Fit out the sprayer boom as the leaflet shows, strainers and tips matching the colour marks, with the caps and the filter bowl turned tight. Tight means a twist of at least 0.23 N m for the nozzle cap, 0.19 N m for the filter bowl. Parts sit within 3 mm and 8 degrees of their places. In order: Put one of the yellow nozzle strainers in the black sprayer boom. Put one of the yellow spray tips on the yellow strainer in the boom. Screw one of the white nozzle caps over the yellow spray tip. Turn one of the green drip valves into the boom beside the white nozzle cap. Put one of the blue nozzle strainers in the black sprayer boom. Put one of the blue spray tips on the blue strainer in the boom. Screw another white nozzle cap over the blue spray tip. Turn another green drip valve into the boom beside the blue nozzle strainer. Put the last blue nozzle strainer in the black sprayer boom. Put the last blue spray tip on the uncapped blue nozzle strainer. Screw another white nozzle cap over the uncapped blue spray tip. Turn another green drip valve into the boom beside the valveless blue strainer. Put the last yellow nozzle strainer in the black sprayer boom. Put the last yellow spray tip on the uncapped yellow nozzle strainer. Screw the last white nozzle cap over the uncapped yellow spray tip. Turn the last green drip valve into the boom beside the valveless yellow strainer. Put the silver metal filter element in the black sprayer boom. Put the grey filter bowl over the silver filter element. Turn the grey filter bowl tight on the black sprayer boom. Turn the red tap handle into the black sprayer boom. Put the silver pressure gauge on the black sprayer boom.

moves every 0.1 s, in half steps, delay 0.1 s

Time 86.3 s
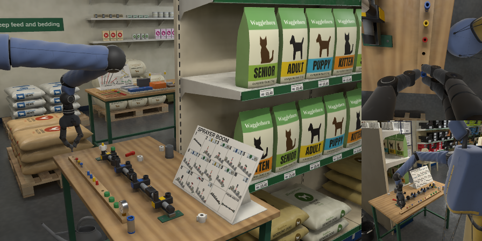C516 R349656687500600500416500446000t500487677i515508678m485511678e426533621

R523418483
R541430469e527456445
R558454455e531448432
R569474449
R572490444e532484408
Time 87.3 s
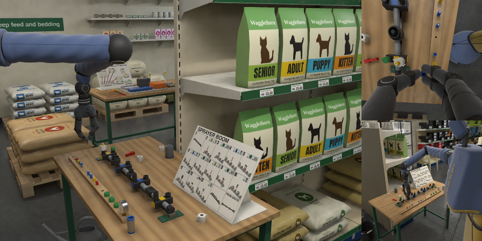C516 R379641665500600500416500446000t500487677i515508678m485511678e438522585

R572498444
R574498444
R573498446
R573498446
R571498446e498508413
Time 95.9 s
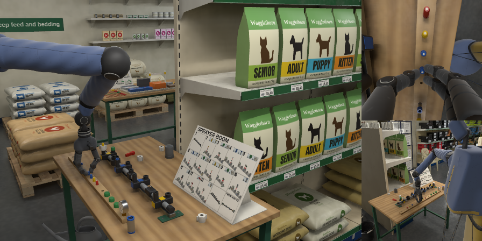C516 R385672630500600500416500446005t500486677i515514678m485514678e440532554

Rt500499499i500500499m500495500
Rm500495500
Rt500505498i500496499m500499499
Rt500507499m500500499
Rt500506499
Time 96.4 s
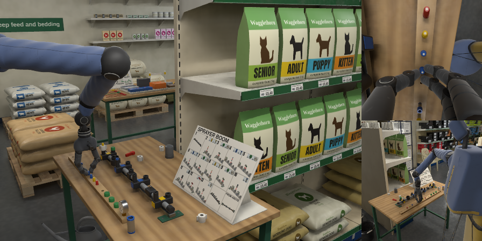C516 R385672630500600500416500446002t500486676i515514678m485508677e440532554

R498494498i500495499
R498488498t500503499
R498480500i500494498
R496470499
R497458496
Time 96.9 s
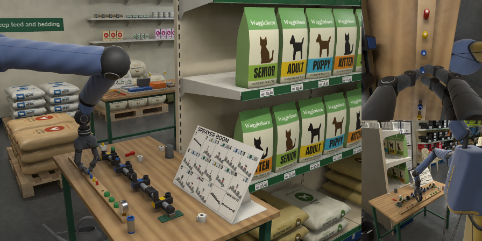C516 R386670630500600500416500446001t500488676i515514679m485508677e440532553

R497448496
R500438500
R502428500
R513426501
R530428506
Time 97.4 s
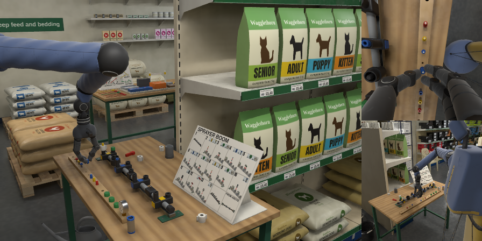C516 R386654630500600500416500446001t500488677i515514679m485509677e440528546

R551444508
R568464510
R576482511
R576490513
R572496512
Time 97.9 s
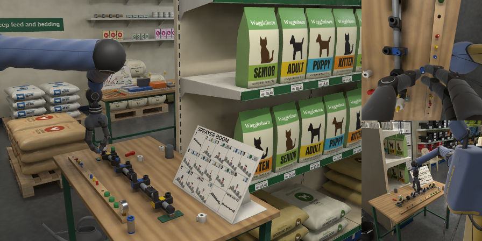C516 R405644633500600500416500446001t500488677i515514679m485509677e439524537

R567496508
R557498509
R548500506
R536508505
R521514502
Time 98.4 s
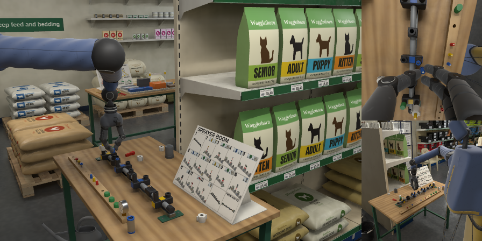C516 R420645635500600500416500446001t500488677i515514679m485509677e439524535

R508516500
R500514500
R498508498
hold
hold
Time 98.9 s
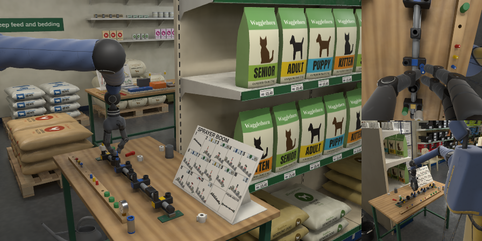C516 R421649635500600500416500446001t500488677i515514679m485509677e439524536

hold
R498498498
R498500498
R498504498
R498506498
R498506498
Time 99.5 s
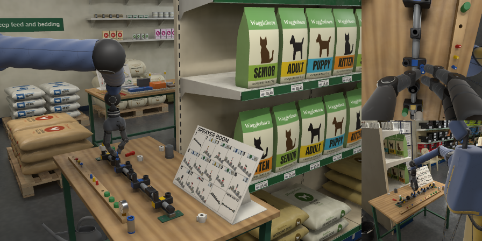C516 R421650635500600500416500446001t500488677i515514679m485509677e439524536

R498504498
R498506498
R498506498
R498504498
R498502498
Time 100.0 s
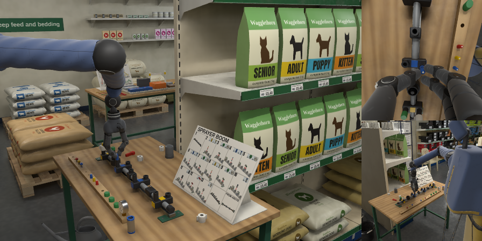C516 R421652635500600500416500446001t500488677i515514679m485509677e439525537

hold
hold
hold
Rt500501500i500497499
Rt500501500i500499500
Rt500499500i500502500m500502500
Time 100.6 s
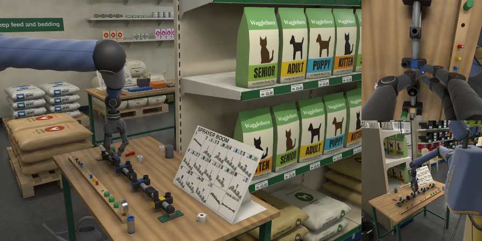C516 R421653635500600500416500446001t500487677i515514679m485509677e439525537

Rt500497500i500503500m500503500
Rt500496499i500504499m500505500
Rt500491500i500507500m500509501
Rt500487500i500511500m500515501
Ri500508500
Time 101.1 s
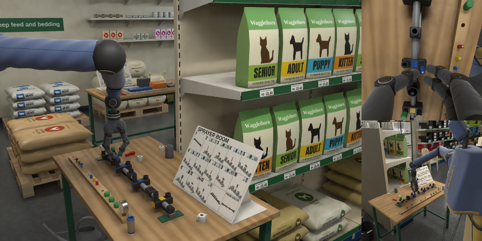C516 R421653635500600500416500446015t500481677i515520678m485515678e439525537

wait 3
Rm500501500
hold
hold
R496488499t500497500i500503500m500503500
R496478499
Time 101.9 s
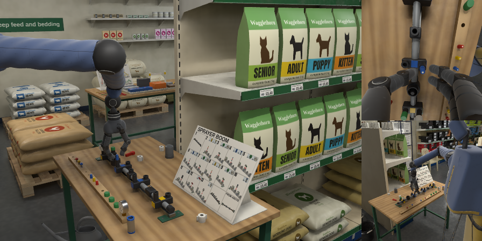C516 R421652635500600500416500446033t500471677i515527678m485527678e439525537

R498466500m500503500
R501458504500502500500
R510462520
R523472542500504500500
R536486566500504500500
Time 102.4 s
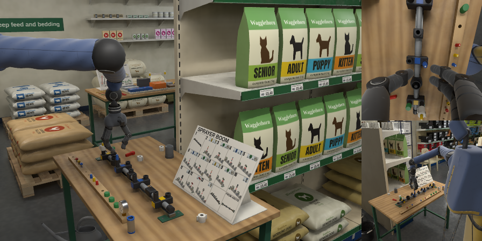C516 R423644638500600500415500447038t500469677i515529678m485530678e439524536

R543498577498504500500e507504574
R545504580500504498500
R545504578500506498500e504502577
R545504577
R543500579502504498500
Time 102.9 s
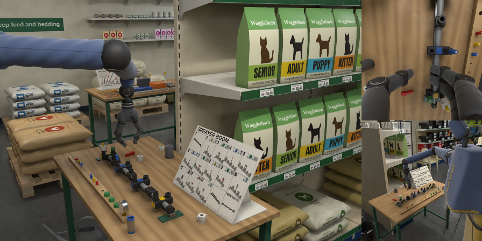C516 R436645659499600499413499451038t500469677i515530678m485530678e441525555

R543504579502506498500e498508580
R544504583502506498500
R551498589502506498500
R549496590
R543504581502504498500
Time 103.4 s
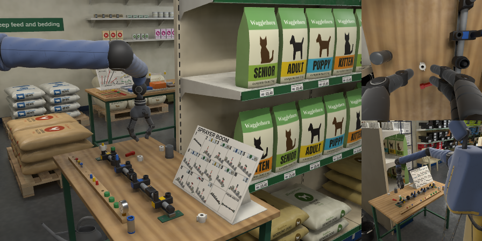C516 R449646681499600499411499455038t500469677i515530678m485530678e440527576

R543504581502504498500
R545504580502506498500e476510599
R545502580
R545502580501504496500
R543508579501506496500
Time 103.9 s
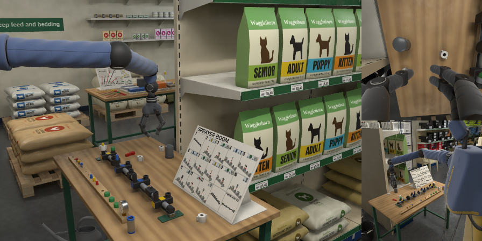C516 R462648704499600500409499458038t500469677i515530678m485530678e434529601

R540516573
R536526564500504498500
R525542544
R512554526502502498500
R503556505
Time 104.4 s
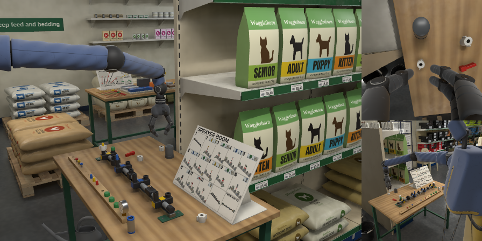C516 R472656720499600499408498462038t500469677i515530678m485530678e422535628

R499550496
R496542493
R495532497
R495520497
R497512496
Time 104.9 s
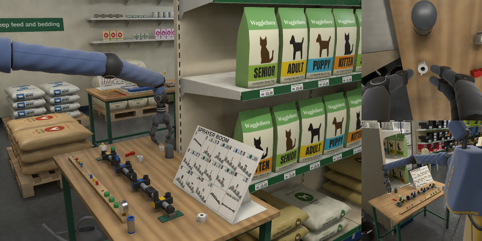C516 R472668721499600500408499462038t500469677i515530678m485530678e418543633

hold
hold
hold
hold
hold
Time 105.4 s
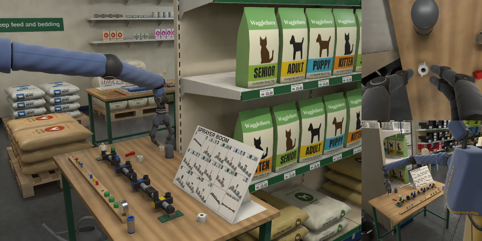C516 R472669721500600500408500462038t500469677i515530678m485530678e417544633

R494496493
hold
hold
hold
R495500497
R495506497
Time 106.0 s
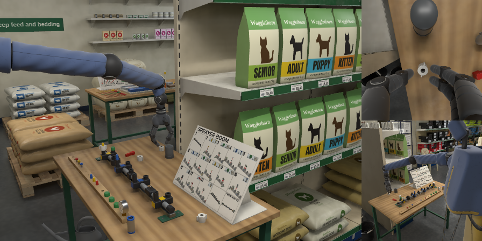C516 R472669721500600500408500462038t500469677i515530678m485530678e418544632

R495512497
R493516497
R493520497
R495520497
R495514497
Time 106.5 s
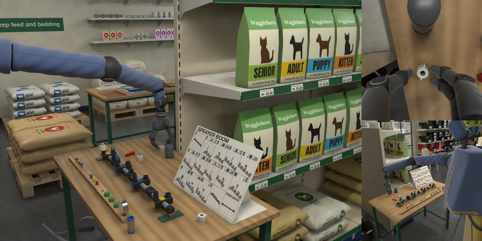C516 R472675721500600500407499462038t500469677i515530678m485530678e415548635

R495506497
R497500495
hold
R495496495
hold
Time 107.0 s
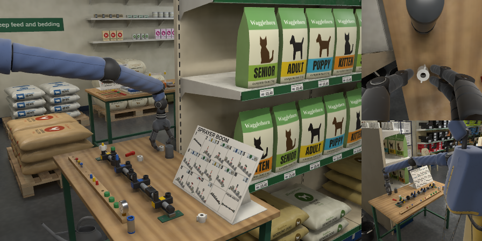C516 R472677721500600500408500462038t500469677i515530678m485530678e415549635

Rt500505500i500495500m500495500
Ri500494500
Rt500505500m500495500
Rt500505500i500494500m500495500
Rt500505500i500494500m500495500
Rt500505500i500494500m500495500
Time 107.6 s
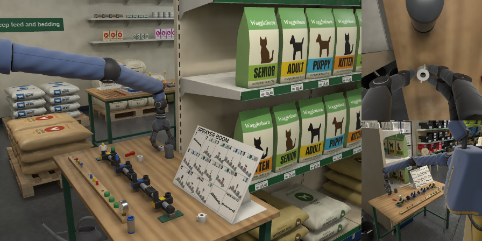C516 R472677721500600500408500462026t500475677i515523678m485524678e415549635

Rt500501500i500499500m500495500
Rm500495500
Rt500504499i500496499m500498500
Rt500509497i500493497m500497498
Ri500492498m500496498
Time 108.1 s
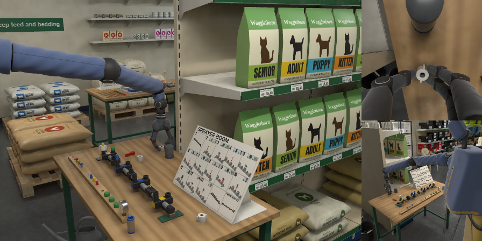C516 R472677721500600500408500462021t500476677i515521679m485519679e415549635

Rt500509497m500495498
Rt500509497i500492498m500494498
Ri500492497
R495490495
R495482495
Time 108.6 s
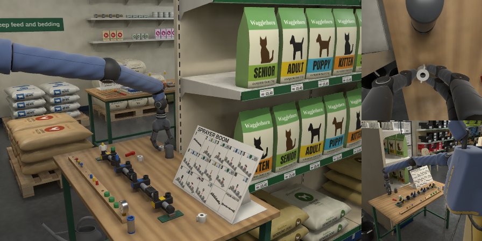C516 R472677721500600500408500462019t500478677i515520679m485520678e415549635

R497470496
R495460497
R495446497
R495436497
R497426496e501464506
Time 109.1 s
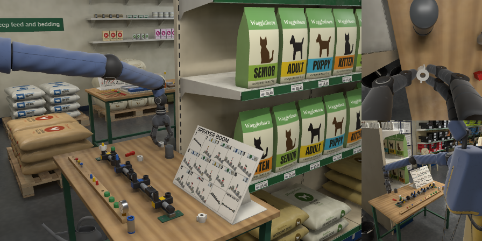C516 R472669721500600500408500462019t500478677i515520678m485519678e418544632

R495418497t500510497m500494498
R492410493
R489408486t500511496i500491497m500493497e512452489
R481416469498498500500t500512495i500489496m500492497e522444467
R471428451498496500500m500491497e528442447
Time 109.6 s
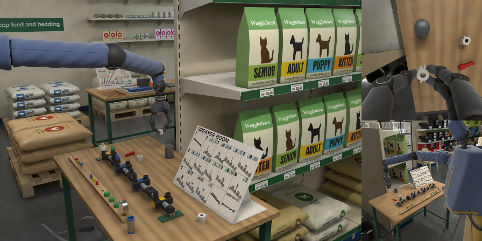C516 R471648720500600500408500462019t500479677i515520678m485519678e424530624

R461454431498496500500
R455472423498496502500e533478422
R455488420498496502500
R453496420498494502500
R450502418
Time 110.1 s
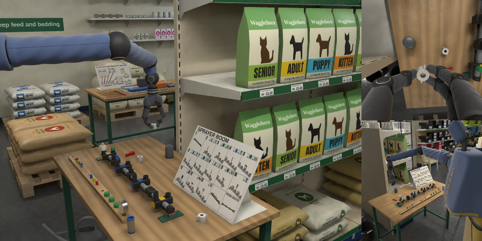C516 R462637703501600500409501459018t500479676i515520678m485519678e434519601

R450498418498496502500e519502425
R452498418498496502500
R453496420500494502500
R452498418e511504426
R454496418498496502500
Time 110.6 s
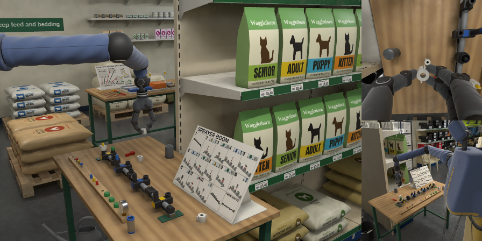C516 R449637682501600500411501455018t500479676i515520678m485519678e439520578

R453498420498496502500
R451500420498494500500
R453496422500494500500t500510497i500490497m500492498
R453496420500496502500t500511496i500489496m500491497
R454498418498496502500
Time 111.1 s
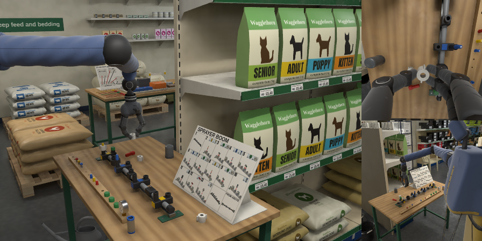C516 R437637661501600500413501451018t500479676i515520678m485519678e441521557

R452498418498496502500t500512496
R453498420498496502500i500489497
R455500423498496500500
R462514436500496500500
R472530453t500510497i500491497m500493498
